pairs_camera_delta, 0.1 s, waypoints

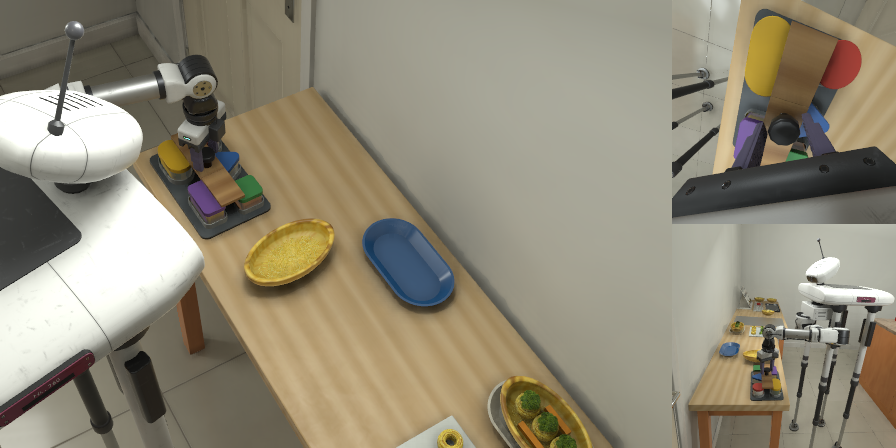R -275 -143 1771, -5 61 79, 43 -70 57, 50. Base. Camera 1418, 5 -61 -79

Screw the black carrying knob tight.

position x=+0 y=+0 z=+0 rotation rx=+2.1 ry=-28.4 rz=-37.0 | base forward=+0 left=+0 turn_left=+0.0
